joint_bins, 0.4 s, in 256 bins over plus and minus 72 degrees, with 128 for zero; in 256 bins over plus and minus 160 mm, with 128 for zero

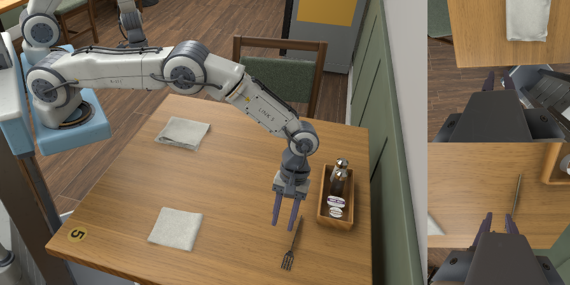R joints 39 72 54 -14 57 -70, 689 -584 51, -16 -13 -98, 63 -78 0, 30. L joints 0 33 138 74 13 -114, 589 133 106, 9 -22 -97, -66 -74 10, 20. Torso joints 717. Camera 269 -1019 778, 35 69 -63, 89 -45 0

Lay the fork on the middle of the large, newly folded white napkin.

132 129 124 137 127 119 94 128 128 128 128 128 128 63 128
